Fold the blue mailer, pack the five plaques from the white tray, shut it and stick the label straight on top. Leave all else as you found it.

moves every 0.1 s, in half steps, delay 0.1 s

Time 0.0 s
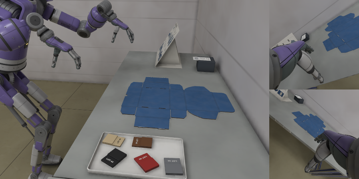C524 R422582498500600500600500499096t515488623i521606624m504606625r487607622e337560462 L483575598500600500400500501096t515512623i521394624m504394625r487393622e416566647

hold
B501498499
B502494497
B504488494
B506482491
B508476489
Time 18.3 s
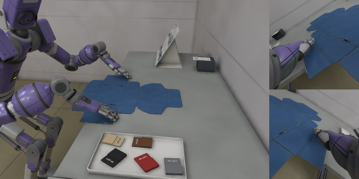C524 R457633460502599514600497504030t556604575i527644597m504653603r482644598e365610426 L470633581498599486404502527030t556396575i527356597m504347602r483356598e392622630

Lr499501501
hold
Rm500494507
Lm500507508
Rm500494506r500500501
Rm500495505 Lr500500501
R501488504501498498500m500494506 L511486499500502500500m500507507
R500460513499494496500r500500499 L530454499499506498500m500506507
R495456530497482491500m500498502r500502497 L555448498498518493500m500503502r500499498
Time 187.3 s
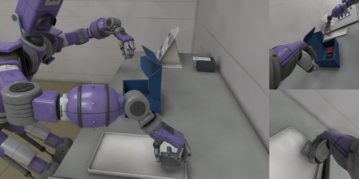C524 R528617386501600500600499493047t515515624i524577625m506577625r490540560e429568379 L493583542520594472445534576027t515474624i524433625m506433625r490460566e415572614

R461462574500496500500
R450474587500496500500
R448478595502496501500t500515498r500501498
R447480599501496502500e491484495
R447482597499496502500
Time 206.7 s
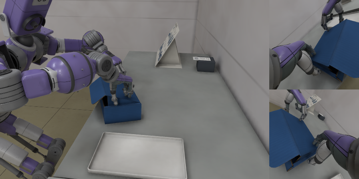C524 R488603454505600507563492577058t515511625i524583625m506584625r490540566e420559378 L476603508507600496410508543058t515490625i524417625m506417626r490460566e434583590

R500504500i500499501
L500502500
Ri500499500
R500502500
R502496499 L503496503501498498500
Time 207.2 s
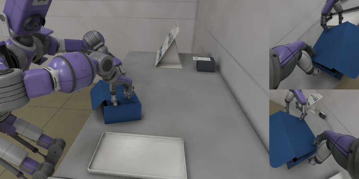C524 R488604454505600506563493577058t515511625i524583626m506584625r490540566e421559378 L476604508507600497410507543058t515490625i524417626m506417626r490460566e434583590

R514470496511500493500e492494493 L512470510495498488500i500501499
R528442496520498483500e486496491 L519436519490496478500i500500499e485476522
R541446515520484483500 L512414516491488481500e499462510
R556462536518470489500i500501500 L501402509495478488500t500502500i500496500m500498500e521452487
R568480557512458495500 L490408493499470498500t500507500i500491500m500493500
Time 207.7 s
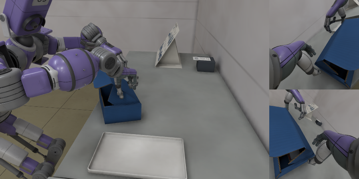C524 R498593458513597521552475582058t515511625i524582625m506584625r490540566e424559380 L479586511520598493408522534058t515490625i524417625m506416626r490460566e435575591

R572490566509452497500 L478420476499464502500t500507500i500492500e554428439
R569496569509450497500 L466444454501466504500e553414429
R563496561507454496500 L459468435501468504500e546404420
R553502560506460495500 L455480421501468504500e537396400
R538518562506470495500 L450482411503466505500e527388385
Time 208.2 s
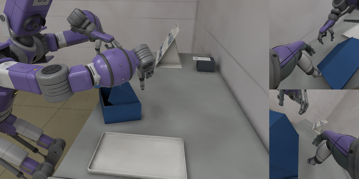C524 R514591476503595532512468594058t515511625i524583625m506584625r490540566e447565410 L470573498519598499402519503073t515497625i524409625m506410626r490460566e447552570

R518536558503482497500 L459486431501472504500e510412405
R498550556501492498500 L480492464
R485560550
R483558543 L500500500500500500500
R482550524 L500500500
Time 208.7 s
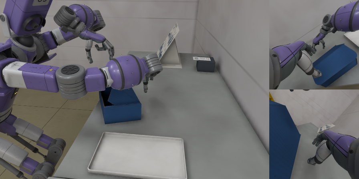C524 R514604490501594534503466594058t515511625i524583625m506584625r490540566e450572420 L464571489517599502402517491073t515497625i524409625m506410626r490460566e449541558

R483544509
R487534500
R494516498
R498506499
hold
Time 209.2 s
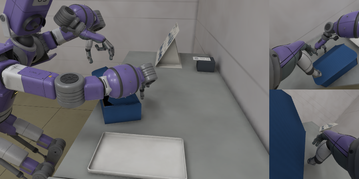C524 R511612491501594534504466594058t515511625i524583625m506584625r490540566e449577417 L464571489517599502402517491073t515497625i524409625m506410626r490460566e449541558

hold
R500500500
hold
L508510488500500508500e499494496
L523530465499502518500e501492482
L537544449498502527500e504492472
L540548445496500528500e510506468
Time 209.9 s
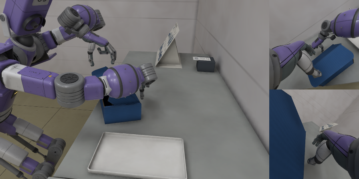C524 R511612491501594534504466594058t515511625i524583625m506584625r490540566e449576417 L468577482505600501400505491073t515497625i524409625m506410626r490460566e449539554

L529542454496500520500
L509536469499502504500
L493532481499502489500
L484530491500500479500
L480528496501500475500e498492485
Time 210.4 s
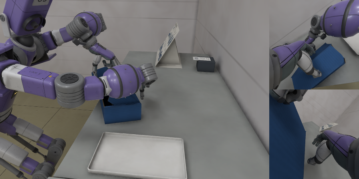C524 R511612491501594534504466594058t515511625i524583625m506584625r490540566e449576417 L470587474504600500400504492073t515497625i524409625m506410626r490460566e452543547

L480528496502500473500e495478484
L482530497502500471500e493474475
L484532497502500471500
L488532498502500471500
L490532497502500473500
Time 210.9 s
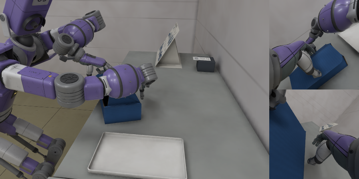C524 R511612491501594534504466594058t515511625i524583625m506584625r490540566e449576417 L467595474530595502405530492073t515497625i524409625m506410626r490460566e451539540

L496530499502500473500
L504526501502500471500
L511520504503500476500
L518514503503500484500e500504485
L524508505500500492500e497496497
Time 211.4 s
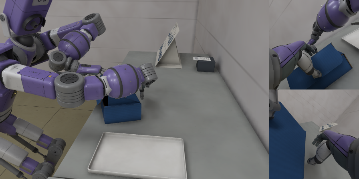C524 R511612491501594534504466594058t515511625i524583625m506584625r490540566e449576417 L470601474551586504414551493073t515498624i524409625m506410626r490460566e452542533

L527502506
L527498506499498502500
L527494506500498506500
Rt501499500 L527490506498500512500
L527488506497502518500t501497500
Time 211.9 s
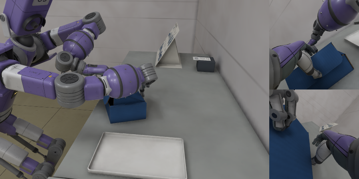C524 R511612491501594534503466594058t514511625i524583625m506584625r490540566e449576417 L476599476547588504412547492075t515500624i524409625m506410626r490460566e452541538

L529492507497500522500e502510542
L533496508499500525500t500495500e502512542
Rt503499500 L533500508498500527500t500494500r500500501e500510535
L529502507496500526500t499493500e499510529
Rt503499499 L524504505498500520500t499493500e500508521
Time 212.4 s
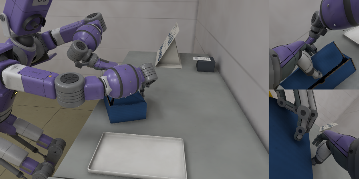C524 R511612491501594534503466594058t514510625i524583625m506584625r490540566e449576417 L483599477525597502403525492075t516499624i524409625m506410626r490460566e452543548

Re499494496 L514502502499500510500e501502509
L506502502499500504500t499494500
Rt503499500 Lt499494501
hold
Rt504499501 L502500501
hold
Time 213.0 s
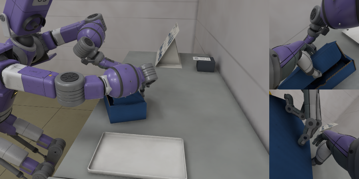C524 R511612491501594534503466594058t514510624i524583625m506584625r490540566e449576417 L485599477519598501402519492073t515497624i524409625m506410626r490460566e452543550

L498506501501500498500
Rt504499500 L491512501502498494500
L485516500500498492500
Rt504499500 L484518497500500492500t499495500
L484518497502500492500
Rt502500500 L480516496501500490500
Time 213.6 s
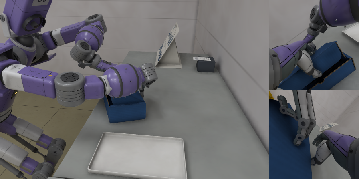C524 R511612491501594534503466594059t517509624i524583625m506584625r490540566e449576417 L482602477525597502404525491074t515497624i524407625m507408625r490460567e452545547

L480514496500500492500i500503501r500500499
Rt499501500 L483514495t499496501i500504501
Rt497501500 L487518496501500502500t499500501i500501501m500500499
L488524498500500508500t500503501
L490526499501500511500t500506500e502506499
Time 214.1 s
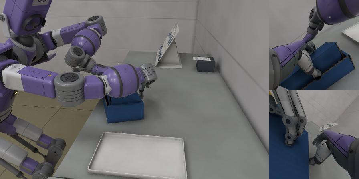C524 R511612491501594534504466594059t516510624i524583625m506584625r490540566e449576417 L478605477529596502405529490075t514493625i524404625m507404625r490460566e453546545

L494528498t500507499
R506490502 L496526499500500506500t501509499m499503501
R517476507500498500500 L496530499500502508500t502510498i499503500
R523460501 L496528499t503513498
R521450479500498500500 Lt504514498m500504502
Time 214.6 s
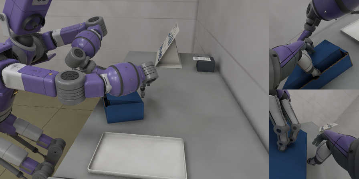C524 R513607492501594534503466594058t515510624i524583625m506584625r490540566e450573421 L478607477526597502404526491074t512493625i524405625m506404624r490460566e453547545

R517444453 L493514510t505515498
R512442435 L490496532503506505500t505516497
R509440423 L493476550501508504500t503514497
R508436419 L496460555499510502500e475470576
R516454436503516497500t500506500i500495500m500494500e487476460 L503454559499520502500t498496501i501506500m500505499
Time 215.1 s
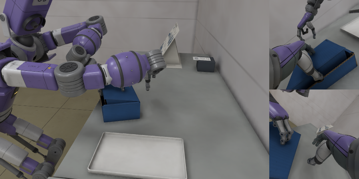C524 R517592477501594534502466594058t515510624i524583625m506584625r490540566e450565418 L477604484524597501403524495087t518510622i523407625m506408626r490460566e450544557

R531482461509544492500t500511500i500489500m500489500e470500422 L513452567501540504500t498493502i501511500m500510499
R539502481511564491500t500512500i500488500m500488500e459514408 L522450572501554504500t498493502i500512500m500512499
R541508490514570490500t500501500i500499500m500499500e456510418 L523450574501560502500t498495501i500512500m500512500
R540506491514568488500t500509499i500496499m500496499r500500499e462496438 L523452570501558502500t499490501i500501500m500501500e418534611
R538506491512562487500t499500500i500497500m500497500r500500499e471478458 L520456563501552504500t500485501i500501500m500501500r500500499e435544582
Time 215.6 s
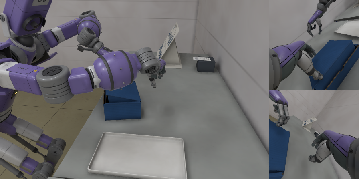C524 R528589468528589535546456577039t515520624i524574625m506574625r490540566e440565398 L481590504520598492411521541065t515502624i524422625m506422625r490460566e431545591

R536506492512556489500t500503500i500495500m500495500r499500500e480454477 L520462558499544502500t500497500i500503500m500503500r500500501e445530556
R524504497509540492500t500504500i500498500m500497500r500500501 L512476535498526499500t500497500r500500501e468512528
R513502498506526494500t502519495i499492498m500492497r500500498e495448503 Lt500494499r500500501
R511502497506520495500t500502500i500498500m500498500r501500500e500454513 Lt500489500
R508504500505516497500t500496501i500501501m500501501 Lt500488500
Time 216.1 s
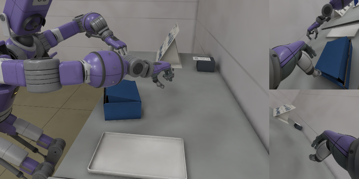C524 R534590466545585529566447554018t516533622i523566624m506566624r490540565e438552397 L483584511517598487422521559052t515491624i524425626m506425625r490460566e423550599

R507504504502516499500r500500501 Lt500489499i499506499m500506499r500500499
R513502500503518497500i500502500 L500498500t501478496i499512498m500512497r500500497
R514500494504520495500 Lt500499500i500499500m500499500r499500500
R521502494506532494500 Lr500500501
R531504493509548492500e519570520
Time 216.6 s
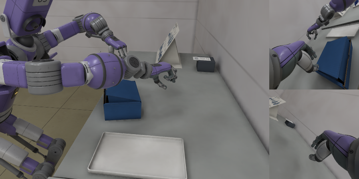C524 R538590466552582523572444540029t515525624i523569625m506569626r490540566e439562396 L484584511517598487422521558029t515474623i523430625m506430624r490460565e423550599

R531502493509546492500e519550527
R518500497506526494500e511526518 Li500499500
R506502500501510496500
R502500501501504498500
R500502500 L500502500
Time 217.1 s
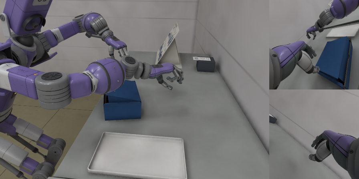C524 R543590464560579513577438517029t515525624i523569625m506569626r490540566e442569401 L484584511517598487422521558041t515481624i524425625m506425625r490460566e423549599

hold
hold
L486508479506502508500
L466520446514504517500
L455526423518504522500
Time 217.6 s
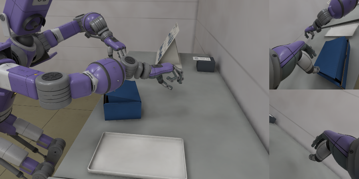C524 R543591465560579513577438516029t515525624i523569625m506569626r490540566e442569401 L480587506510599492421513560041t515481624i524425625m506425625r490460566e428547595

L448528417521504525500e563460419
L455530430518502522500e551466424
L463536445514502517500e541484435
L473540465509502511500e529502459
L486542485e516510482
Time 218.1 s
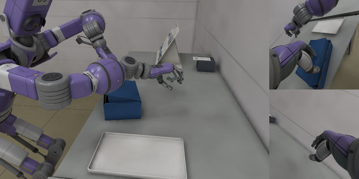C524 R543591464560579513577438516029t515525624i523569625m506569626r490540566e442569400 L468597489492599507423489562041t515481624i524425625m506425625r490460566e441541577

L493540496e507512496
L494538500
L496530501
L498524501
L498520499i500499500
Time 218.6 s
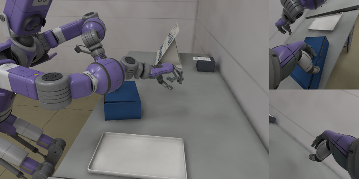C524 R543591464560579513577438516029t515525624i523569625m506569626r490540566e442569400 L467605489492599507423489562041t515481624i524425625m506425625r490460566e442545576

L500516500
L500512500
Li500498501
Lm500499501
hold
Li501497501
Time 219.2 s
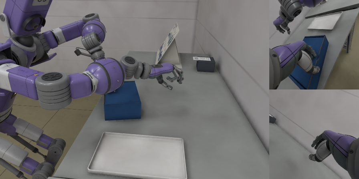C524 R543591464560579513577438516029t515525624i523569625m506569626r490540566e442569400 L467606489493600507423490563041t515481624i523426626m506425625r490460566e443546576

L499504502
L499500502501500502500
L500496500i501497500m500499500
L500492500i501497500m500499500
L500482500i500499500m500500499
L502468501i499501500
L502462501i499502499m500501500
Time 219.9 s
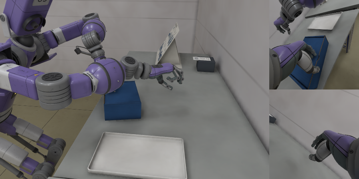C524 R543591464560579513577438516029t515525624i523569625m506569626r490540566e442569400 L467602489492599507423489562043t515481624i524423626m506425625r490460566e442544576

L500462500e492478500
L500470500e492478500
L500484500e496490499
L500496500
hold
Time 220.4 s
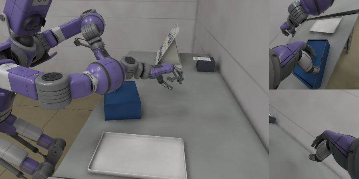C524 R543591464560579513577438516029t515525624i523569625m506569626r490540566e442570400 L467596489492599507423489562042t515481624i523425625m506425625r490460566e441540576

hold
hold
B502503502
B506507505
B510511508
B514516511
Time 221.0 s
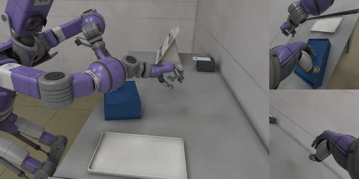C524 R546590469560579514577438517029t515525624i523569625m506569626r490540566e445569404 L469596493492599507422489561042t515481624i523425625m506425625r490460566e442540580

L502500501 B517520514
B521524517
B523527519
B525530521
B527532523
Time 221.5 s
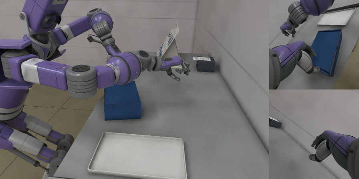C524 R558591495559579518576438522029t515525624i523569625m506569626r490540566e463569424 L480596514491599506418489556042t515481624i523425625m506425625r490460566e447540599

B530535525
B531536526
B531538526
B531538526
B532538527
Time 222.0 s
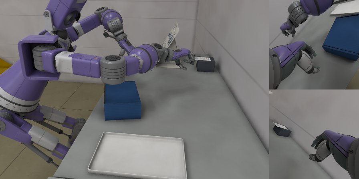C524 R575590540557579524573438531029t515525624i523569625m506569626r490540566e486569455 L495596550490599505412489547042t515481624i523425625m506425625r490460566e453540628

B531537527
B531537526
B529535524
B527532523
B525529521
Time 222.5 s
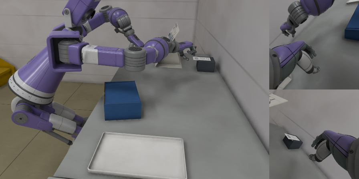C524 R585591577554579529570438537029t515525624i523569625m506569626r490540566e505569488 L505596580490599504409489539042t515481624i523425625m506425625r490460566e456540656

B522526519
B519523516
B517519513
B514516511
L501500498 B510511508
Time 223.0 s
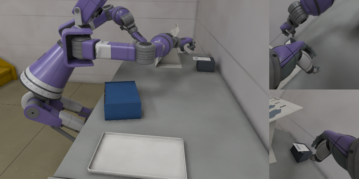C524 R590591602553579532567438541029t515525624i523569625m506569626r490540566e515569508 L510596600490599504406489534042t515481624i523425625m506425625r490460566e456540674

B506507505
hold
hold
hold
Re500486500
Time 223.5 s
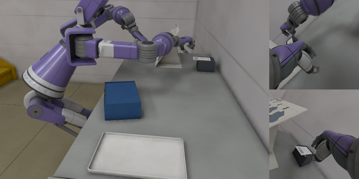C524 R590591605552579532567438541029t515525624i523569625m506569626r490540566e517569511 L510596603490599504406489533042t515481624i523425625m506425625r490460566e456540676

Re500466500
Re499454502
Re498450506
Re497448510
Re496452511
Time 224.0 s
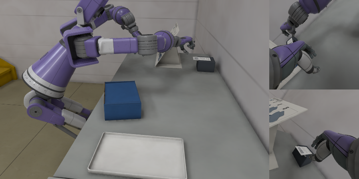C524 R591591606552579533567438541029t515525624i523569625m506569626r490540566e516558512 L510596603490599504406489533042t515481624i523425625m506425625r490460566e456540676

Re496454513 Le498498499
R500500500e494458513
Re495472509
hold
hold
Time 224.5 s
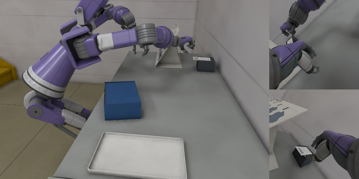C524 R590591606552579533567438541029t515525624i523569625m506569626r490540566e515550515 L510596603490599504406489533042t515481624i523425625m506425625r490460566e456540676

hold
R507526525516506495500
R514550548535510490500
R517560553539510489500
R518558551539510489500e504610549
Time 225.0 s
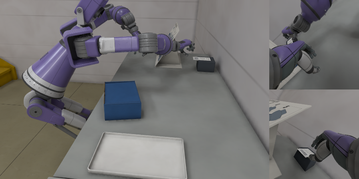C524 R593598614558569544565429525029t515525624i523569625m506569626r490540566e518567520 L510596603490599504406489533042t515481624i523425625m506425625r490460566e456540676

R519556541532510485500e496594555
R521550527520508483500
R521540519512504487500
R522526515507502490500t500503500i500498500m500498500
R523512513t500505499i500499500m500498499
